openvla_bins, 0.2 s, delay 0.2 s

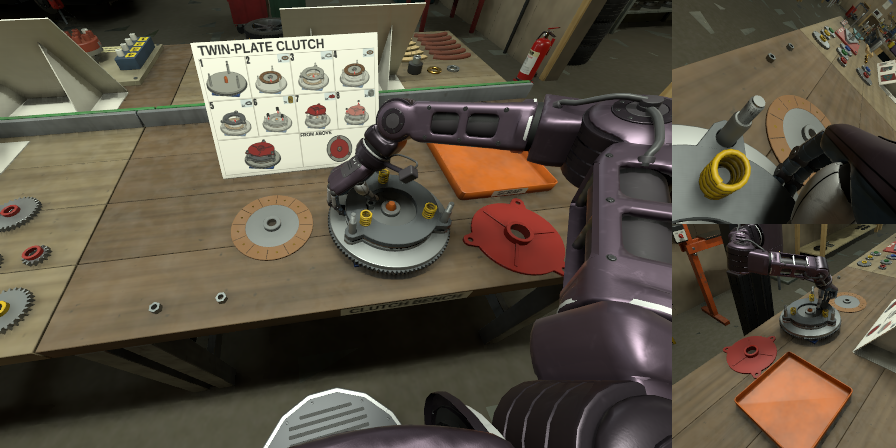R 24 -32 562, 8 59 80, -98 20 -5, 57, tips 6 -23 96, 19 48 105, 5 45 103, -8 34 55, -18 33 50. Base. Head -13 52. Camera 1342, 0 -61 -79

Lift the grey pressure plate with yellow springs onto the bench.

129 126 127 126 123 131 136 127 128 128 128 128 128 129 128 128 128 128 128 128 128 128 128 128 128 128 128
